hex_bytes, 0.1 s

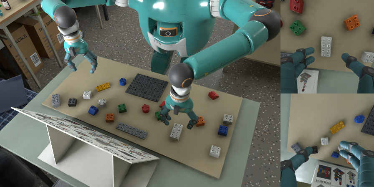R -287 626 713, 0 100 0, 99 0 -12, 61, tips 0 -42 146, 12 36 146, -12 36 146. L 78 698 471, 0 100 0, 92 0 -38, 61, tips 0 42 146, 12 -37 147, -12 -37 147. Base. Camera 784, -6 75 66, 100 8 0

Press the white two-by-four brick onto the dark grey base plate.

8008008008008008009548008257FA8007C77FA8007C77FA80080080080080080097B8007D47F380083F7F380083F7F3800800800
